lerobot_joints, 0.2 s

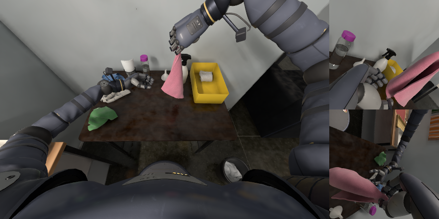R joints 94 38 -70 96 107 -71 -84, 561 -58 1062, 63 21 -75, -56 79 -25, 0, tips 17 43 122, 21 59 125, 4 54 124, -12 52 122, -28 54 110. L joints 40 46 -53 92 127 -30 9, 560 79 874, -20 -95 -25, -98 20 0, 36, tips 15 -21 125, 21 -72 126, 4 -72 125, -13 -73 122, -27 -75 109. Torso joints 603. Base. Head 0 57. Camera 120 0 1301, 54 0 -84, 0 -100 0
{"right_j1.pos": 93.7, "right_j2.pos": 37.7, "right_j3.pos": -70.5, "right_j4.pos": 95.6, "right_j5.pos": 106.8, "right_j6.pos": -71.0, "right_j7.pos": -83.6, "right_grip.pos": 0, "right_thumb_x.pos": 17.1, "right_thumb_y.pos": 43.4, "right_thumb_z.pos": 122.0, "right_index_x.pos": 21.5, "right_index_y.pos": 58.7, "right_index_z.pos": 125.4, "right_middle_x.pos": 3.6, "right_middle_y.pos": 54.0, "right_middle_z.pos": 124.0, "right_ring_x.pos": -12.3, "right_ring_y.pos": 51.7, "right_ring_z.pos": 121.6, "right_little_x.pos": -27.8, "right_little_y.pos": 53.7, "right_little_z.pos": 109.5, "left_j1.pos": 40.3, "left_j2.pos": 46.3, "left_j3.pos": -52.7, "left_j4.pos": 92.0, "left_j5.pos": 127.5, "left_j6.pos": -30.3, "left_j7.pos": 8.6, "left_grip.pos": 37, "left_thumb_x.pos": 14.6, "left_thumb_y.pos": -21.2, "left_thumb_z.pos": 124.6, "left_index_x.pos": 20.9, "left_index_y.pos": -71.9, "left_index_z.pos": 125.8, "left_middle_x.pos": 4.0, "left_middle_y.pos": -72.0, "left_middle_z.pos": 125.1, "left_ring_x.pos": -12.7, "left_ring_y.pos": -72.8, "left_ring_z.pos": 121.6, "left_little_x.pos": -27.4, "left_little_y.pos": -75.3, "left_little_z.pos": 109.3, "t1.pos": 603.1, "forward.pos": 0.0, "left.pos": 0.0, "turn_left.pos": 0.0, "pan.pos": 0.1, "tilt.pos": 57.4}

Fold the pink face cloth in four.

{"right_j1.pos": 92.7, "right_j2.pos": 36.3, "right_j3.pos": -69.1, "right_j4.pos": 91.9, "right_j5.pos": 110.0, "right_j6.pos": -74.0, "right_j7.pos": -91.3, "right_grip.pos": 0, "right_thumb_x.pos": 16.5, "right_thumb_y.pos": 50.5, "right_thumb_z.pos": 119.2, "right_index_x.pos": 20.9, "right_index_y.pos": 51.3, "right_index_z.pos": 122.2, "right_middle_x.pos": 3.8, "right_middle_y.pos": 52.5, "right_middle_z.pos": 123.2, "right_ring_x.pos": -12.4, "right_ring_y.pos": 52.1, "right_ring_z.pos": 121.7, "right_little_x.pos": -27.8, "right_little_y.pos": 53.7, "right_little_z.pos": 109.5, "left_j1.pos": 39.7, "left_j2.pos": 46.3, "left_j3.pos": -52.5, "left_j4.pos": 92.4, "left_j5.pos": 127.5, "left_j6.pos": -30.0, "left_j7.pos": 8.3, "left_grip.pos": 37, "left_thumb_x.pos": 14.5, "left_thumb_y.pos": -20.9, "left_thumb_z.pos": 124.6, "left_index_x.pos": 20.9, "left_index_y.pos": -72.0, "left_index_z.pos": 126.0, "left_middle_x.pos": 4.0, "left_middle_y.pos": -72.5, "left_middle_z.pos": 124.7, "left_ring_x.pos": -12.7, "left_ring_y.pos": -72.8, "left_ring_z.pos": 121.6, "left_little_x.pos": -27.3, "left_little_y.pos": -75.2, "left_little_z.pos": 109.4, "t1.pos": 603.1, "forward.pos": 0.0, "left.pos": 0.0, "turn_left.pos": 0.0, "pan.pos": 0.1, "tilt.pos": 57.4}
